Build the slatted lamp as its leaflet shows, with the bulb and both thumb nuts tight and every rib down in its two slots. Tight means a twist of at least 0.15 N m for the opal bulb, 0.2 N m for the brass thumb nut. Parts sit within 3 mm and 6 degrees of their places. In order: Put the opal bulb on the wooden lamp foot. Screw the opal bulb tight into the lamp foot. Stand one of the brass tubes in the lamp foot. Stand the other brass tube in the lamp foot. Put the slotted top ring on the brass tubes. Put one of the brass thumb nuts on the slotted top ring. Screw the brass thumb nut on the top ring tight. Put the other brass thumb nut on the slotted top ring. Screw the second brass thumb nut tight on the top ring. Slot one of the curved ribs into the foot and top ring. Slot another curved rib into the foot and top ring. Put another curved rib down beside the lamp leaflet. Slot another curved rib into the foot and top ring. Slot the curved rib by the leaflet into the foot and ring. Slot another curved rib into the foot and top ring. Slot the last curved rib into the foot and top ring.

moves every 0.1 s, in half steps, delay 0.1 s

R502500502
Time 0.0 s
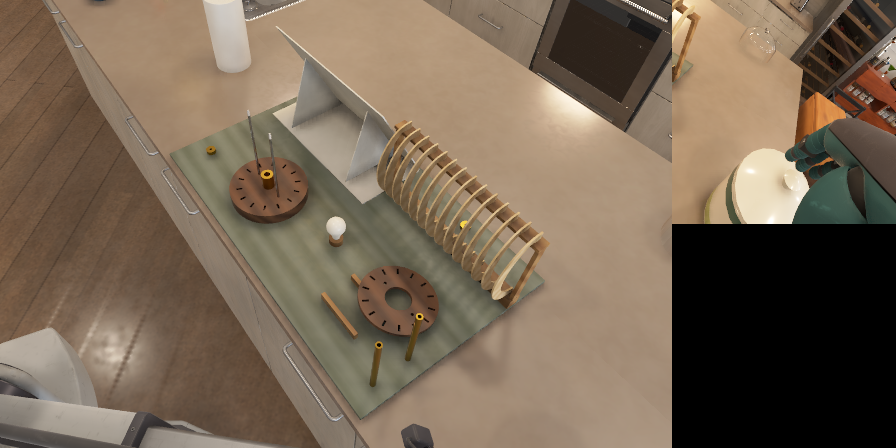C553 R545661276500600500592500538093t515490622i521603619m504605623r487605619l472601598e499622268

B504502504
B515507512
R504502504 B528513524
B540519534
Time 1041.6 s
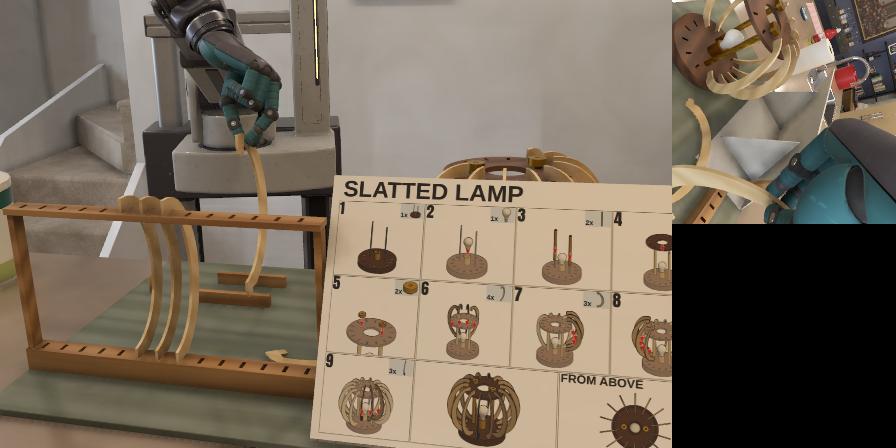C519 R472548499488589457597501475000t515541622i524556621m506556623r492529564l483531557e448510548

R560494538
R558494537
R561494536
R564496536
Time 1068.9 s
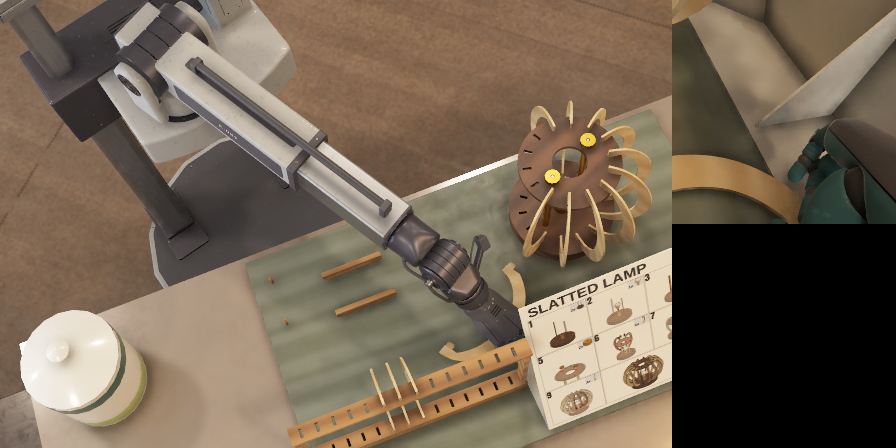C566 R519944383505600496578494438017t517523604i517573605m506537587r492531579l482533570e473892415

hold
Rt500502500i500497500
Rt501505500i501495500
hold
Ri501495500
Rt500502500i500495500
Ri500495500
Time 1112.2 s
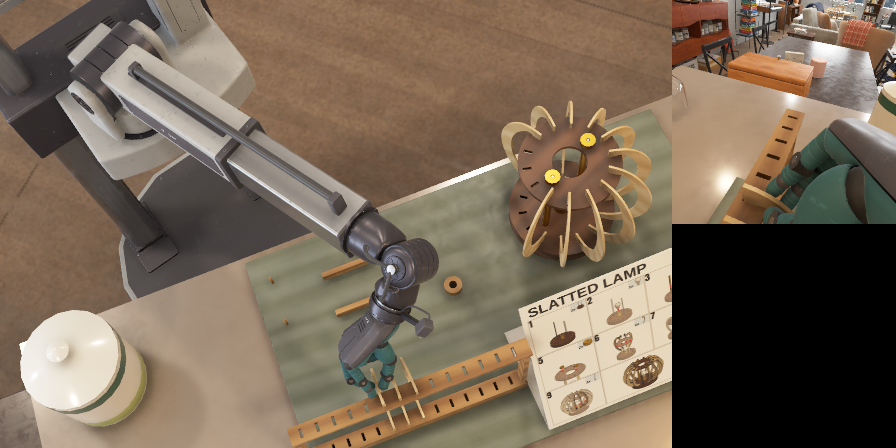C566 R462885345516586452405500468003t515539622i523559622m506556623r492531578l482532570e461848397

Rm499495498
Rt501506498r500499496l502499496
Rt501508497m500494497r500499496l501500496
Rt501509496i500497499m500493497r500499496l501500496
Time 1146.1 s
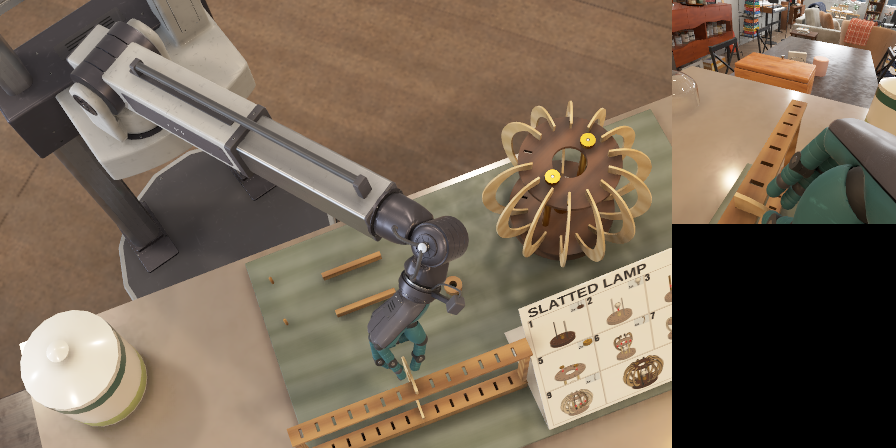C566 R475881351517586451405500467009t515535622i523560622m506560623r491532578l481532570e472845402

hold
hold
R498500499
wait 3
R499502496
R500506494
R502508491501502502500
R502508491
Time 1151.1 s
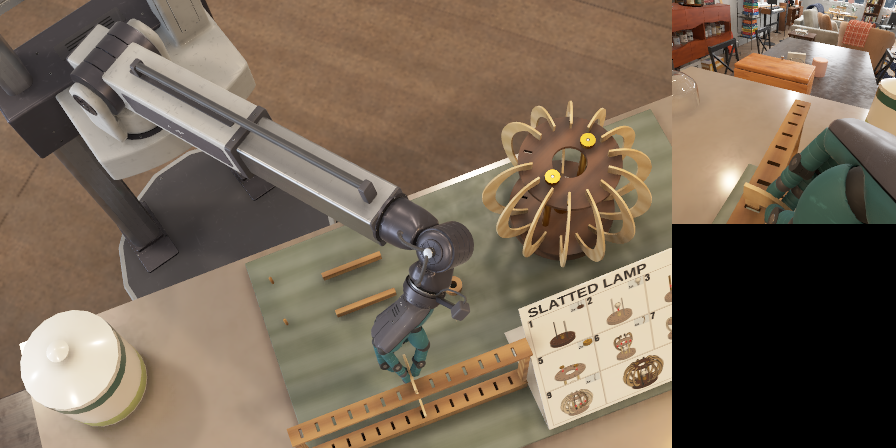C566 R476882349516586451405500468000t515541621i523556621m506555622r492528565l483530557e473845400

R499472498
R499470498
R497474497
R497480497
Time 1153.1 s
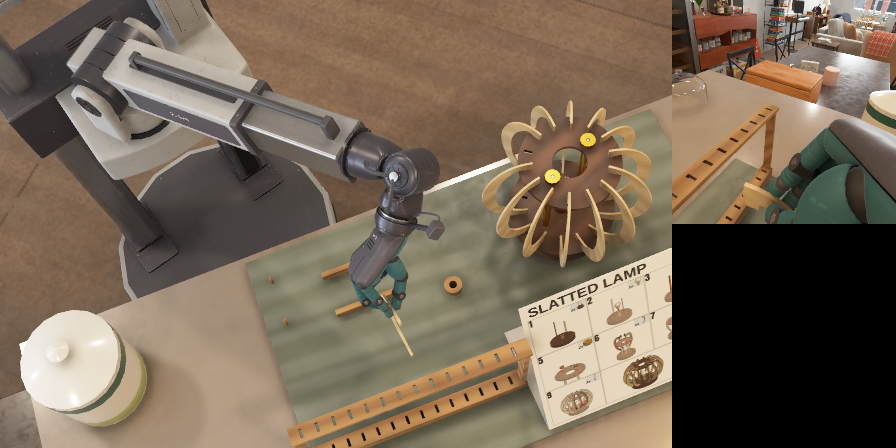C566 R470873380525585455415497448000t515541621i523556621m506555622r492529564l483531556e460839429

R502504568501472502500
R504502568501474502500
R507502567502476499500
R510502568502476499500
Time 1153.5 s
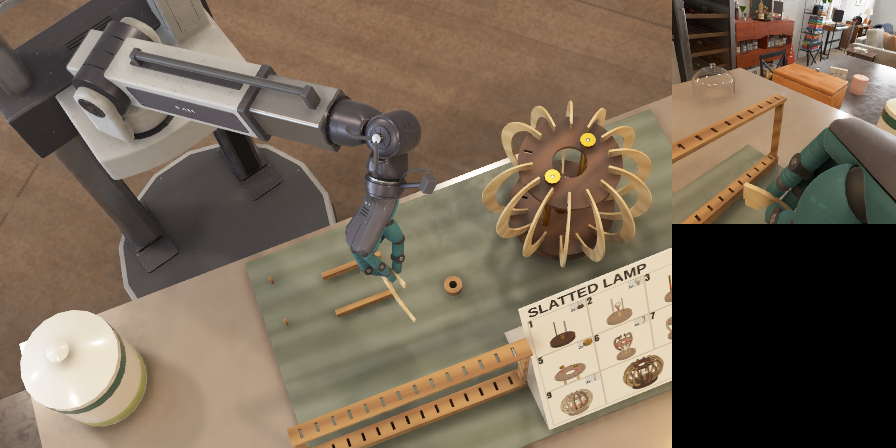C566 R472873395533586460426497433000t515541621i523556621m506555622r492529564l483531556e453840444

R511502566500476500500
R516500568500476500500
R518500568502478499500
R519500565502480499500
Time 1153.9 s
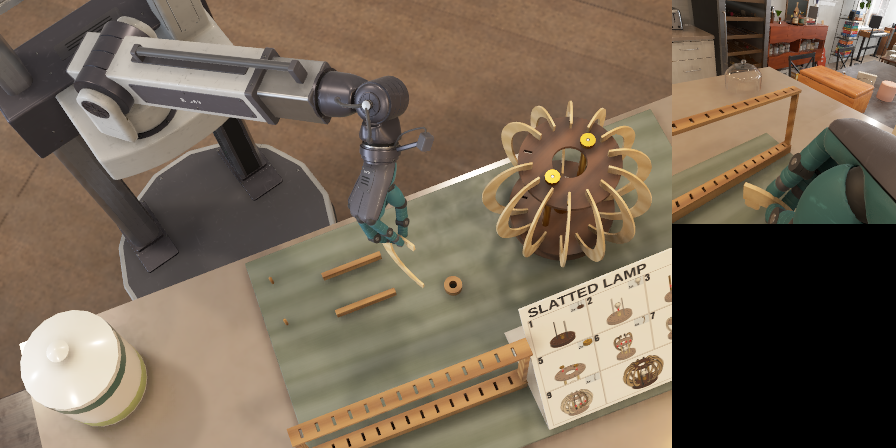C566 R476873410538586466438497422000t515541621i523556621m506555622r492529564l483531556e449840457

R521502565500480500500
R525500563500480500500
R527500563500482500500
R531498562500482500500
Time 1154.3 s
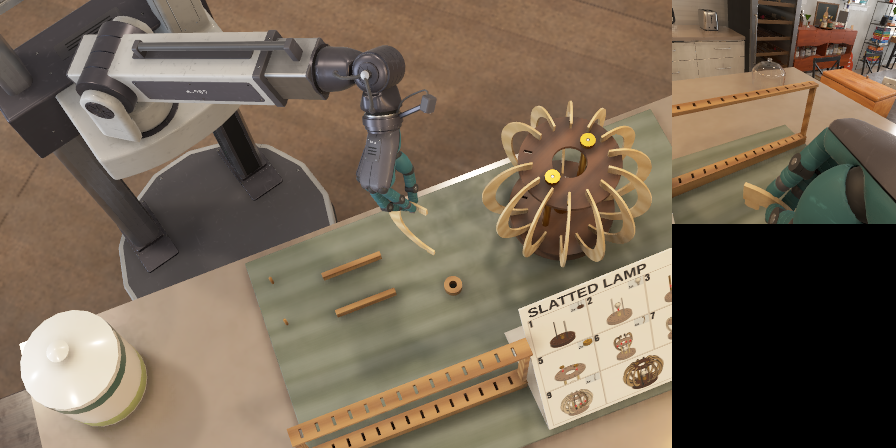C566 R482873424542586471449496414000t515541621i523556621m506555622r492529564l483531556e448841468

R535498561499484498500
R537500562499484498500
R539500561500484500500
R542498556500484500500
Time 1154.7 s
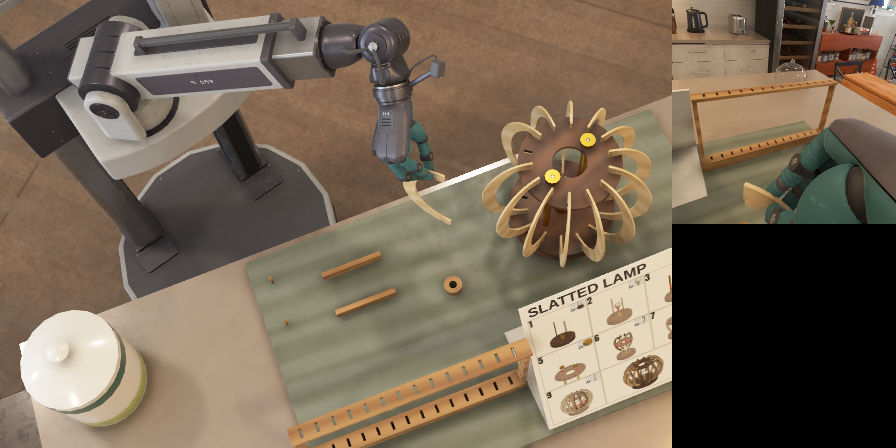C566 R490873438546585475459495409000t515541621i523556621m506555622r492529564l483531556e451841479

R546496551500486500500
R553496545500488500500
R560498539500490500500
R567502528502492499500
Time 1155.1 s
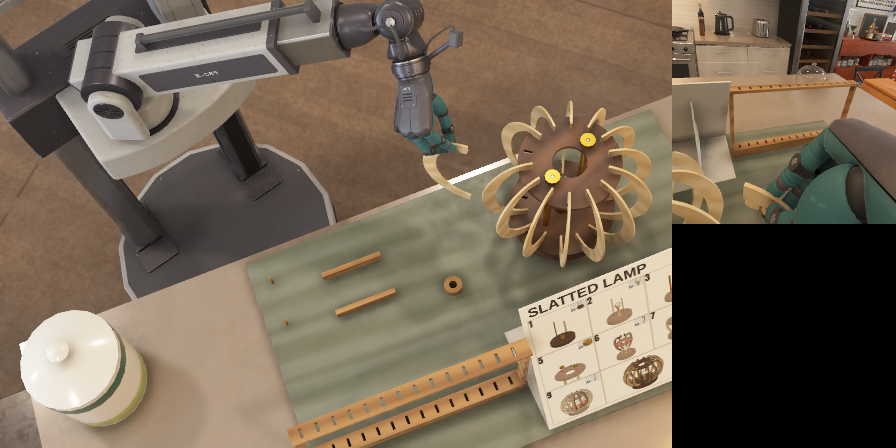C566 R502873448547585478466494406000t515541621i523556621m506555622r492529564l483531556e459840486

R570506519502492499500
R569514509502494499500
R565522501504496501500
R557524494
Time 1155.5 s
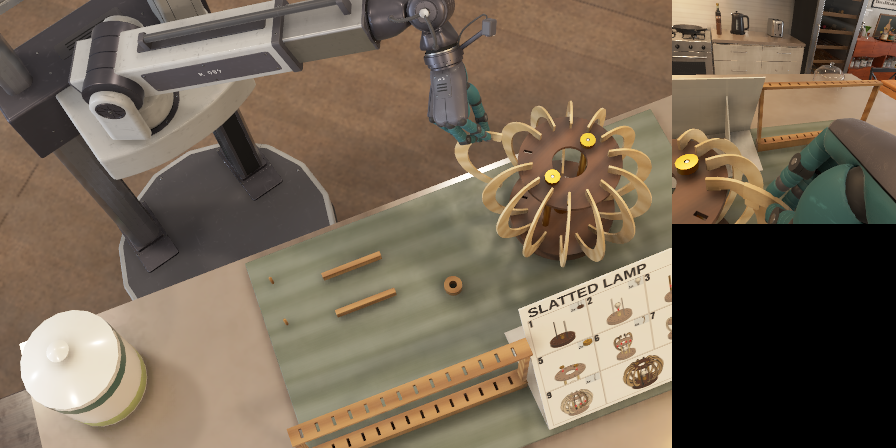C566 R515876450548586481469496405000t515541621i523556621m506555622r492529564l483531556e472842488

R547524490
R536520489
R528516488
R517510489
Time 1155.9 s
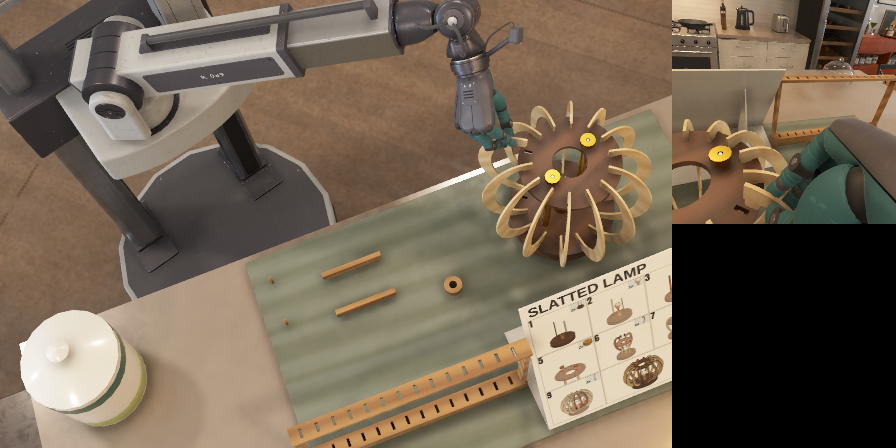C566 R524880448548586481470496405000t515541621i523556621m506555622r492529564l483531556e480845486

R510506493
hold
hold
hold
hold
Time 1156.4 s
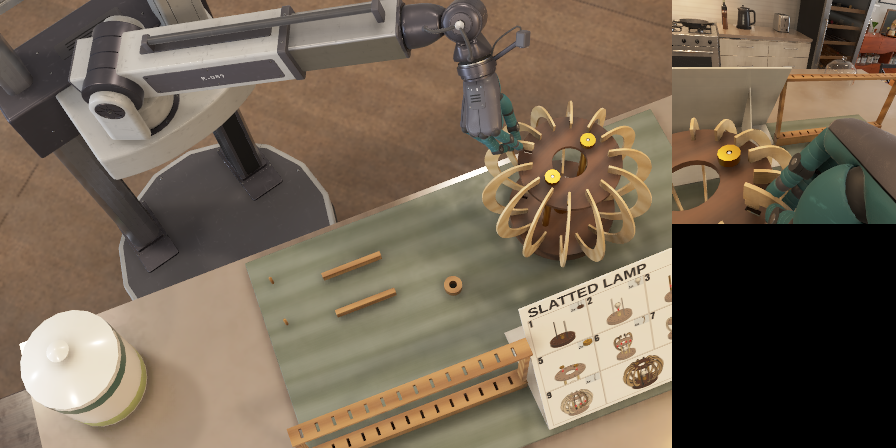C566 R525881448548586482470496405000t515541621i523556621m506555622r492529564l483531556e482846486

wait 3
R501498496
hold
R501500496
hold
hold
R499502498499500502500
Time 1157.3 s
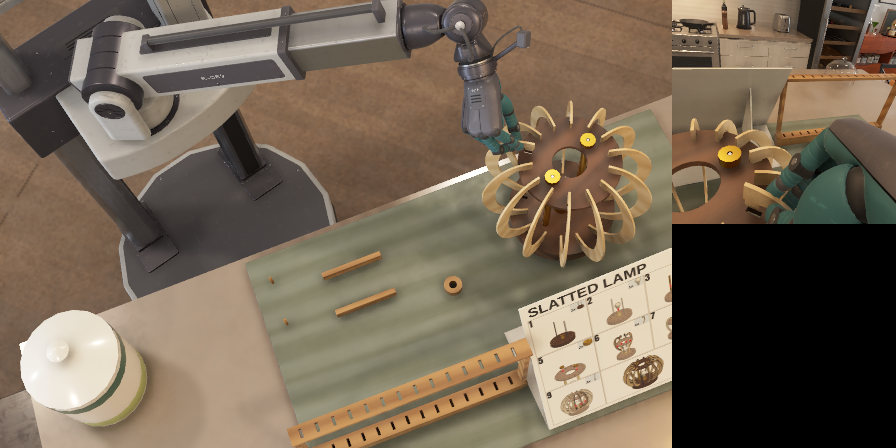C566 R525881447548586482470496405000t515541621i523556621m506555622r492529564l483531556e482846485

R498504499499502502500
R498504499497504503500
R498504499
hold
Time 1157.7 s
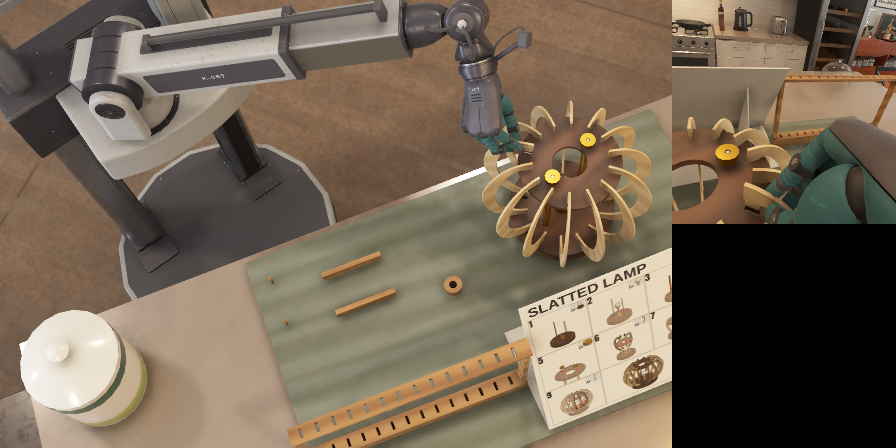C566 R525882448546586479468494405000t515541621i523556621m506555622r492529564l483531556e483847486

hold
Rt501510496m500493497
hold
hold
R499502498
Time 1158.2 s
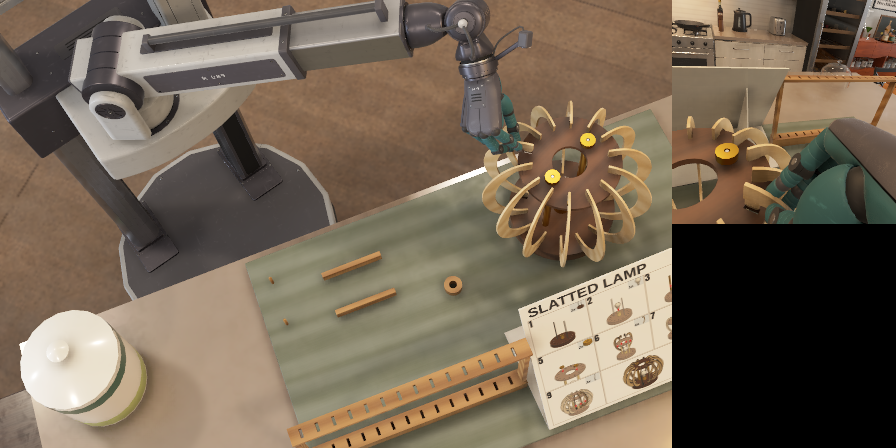C566 R525882448546586479468494405000t515541621i523556621m506555622r492529564l483531556e483847487

R499504496
R501506496
R501506496
hold
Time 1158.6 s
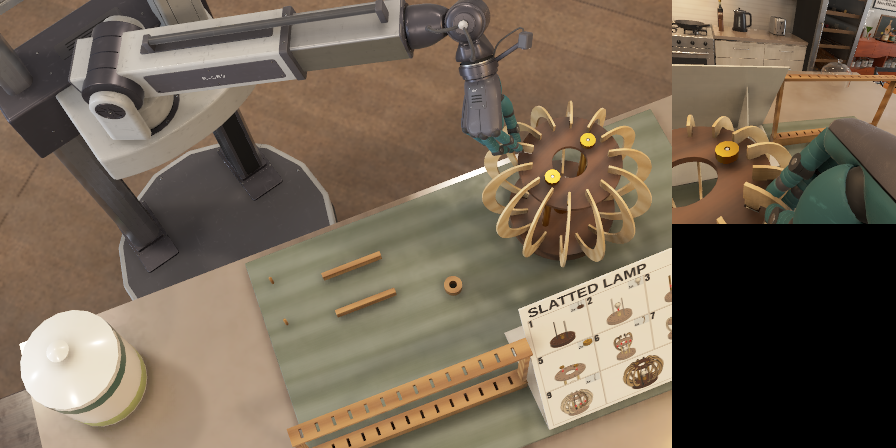C566 R525883448546586479468494405000t515541621i523556621m506555622r492529564l483531556e483848486

R499504496
R499504496
R499506498
R499506498
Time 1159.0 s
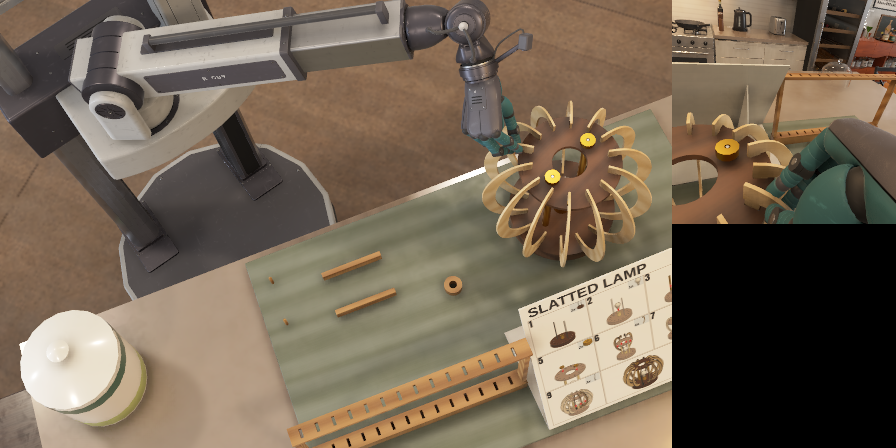C566 R525884448546586479468494405000t515541621i523556621m506555622r492529564l483531556e483849486

R499506496
hold
hold
hold
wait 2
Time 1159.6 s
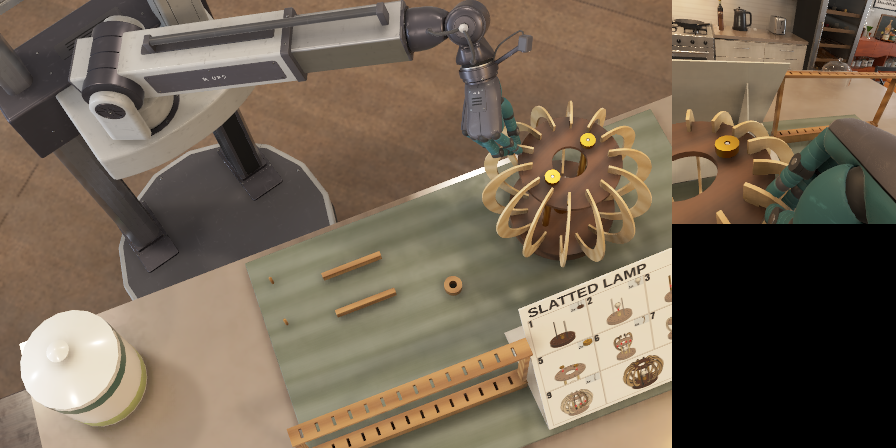C566 R525885448546586479468494405000t515541621i523556621m506555622r492529564l483531556e483849486

hold
Rt501505498i500498499m500496498r500500499
Rt500501500i500501500m500499500r500500499
Rt500499500m500501500r499500500
Rr499500500
Rt500499499i500501500m500501499r500500499
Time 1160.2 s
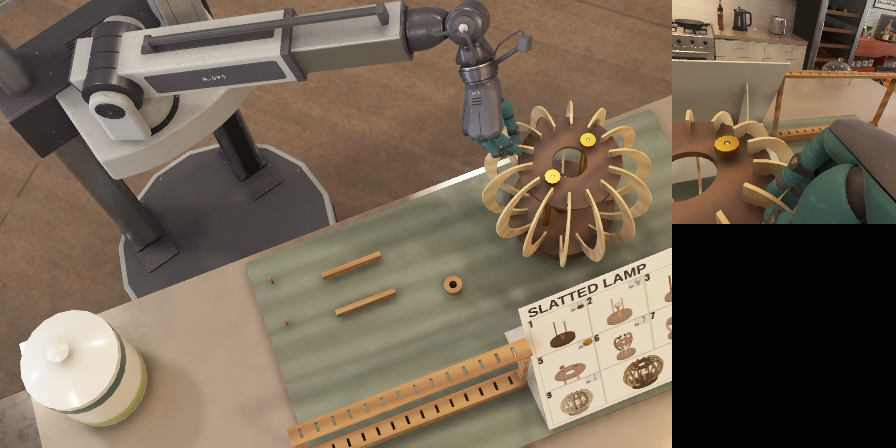C566 R525885448546586479468494405003t515539621i524557622m506556623r492529565l483531557e483849486

Rm500501500r500500499
Rt500496500i500504501m500504500
R499500498
Rm500504500r500500503l500500502
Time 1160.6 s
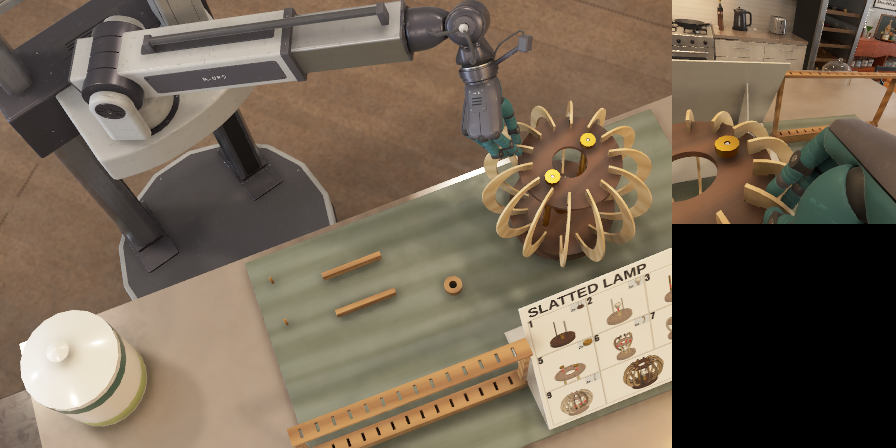C566 R525885448546586479468494405010t515536621i524561623m506560623r492529565l483531557e483849486

Rt500498500i500501500l500500508
Rt500498501r500502509l500500506
Rl500501506
Rr499501505l500500503
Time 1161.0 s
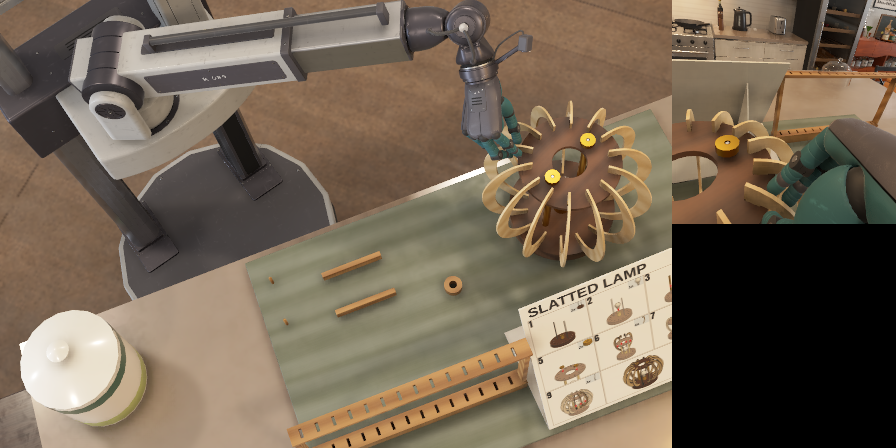C566 R525885448546586479468494405013t515534622i524561623m506562623r492530573l483531563e483849487

R499496496r499501505l499501506
R497492497l500501506
R496482499l500501502
R494472502l500501502
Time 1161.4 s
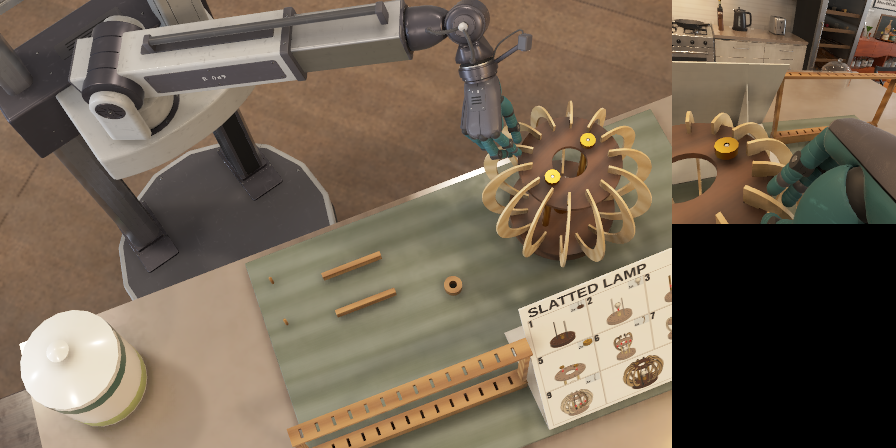C566 R524882448546586479468494405013t515533622i524561623m506562623r491531578l482532568e482848487

R493462506l500500502
R493452511l500500502
R496446522
R503450532l500500501
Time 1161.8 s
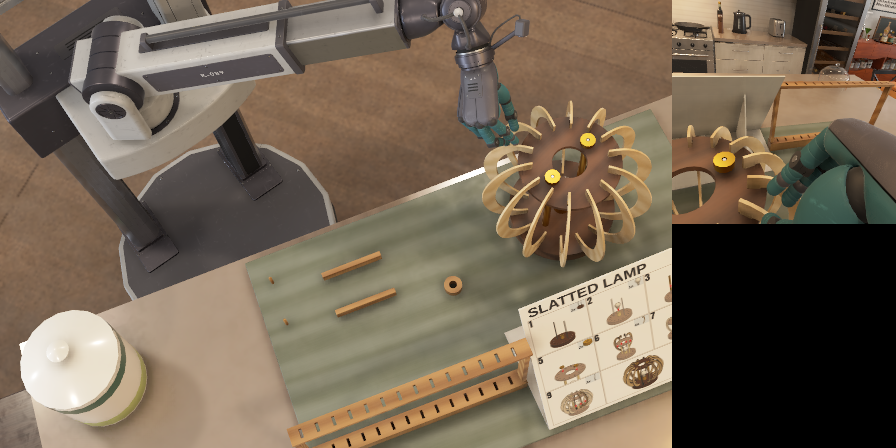C566 R523874451546586479468494405013t515533622i524561623m506562623r491531578l482532570e482840489

R510454539t500497500i500504500m500504500
R516456541t500493500i500507500m500507500
R520456540t500497500i500503500m500503500
R525460541t500496500i500504500m500504500
